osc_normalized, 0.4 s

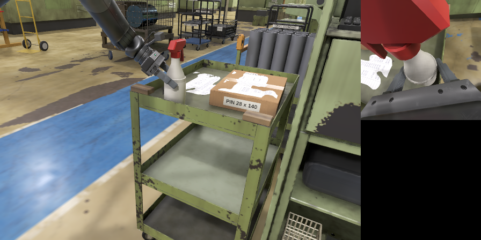R 647 462 896, 73 -29 -61, -37 -93 0, 76. Camera 433 -354 1168, 25 86 -45, 96 -26 4

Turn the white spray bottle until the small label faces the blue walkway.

[0.002, 0.000, -0.022, 0.000, 0.000, 0.000, -1.00]
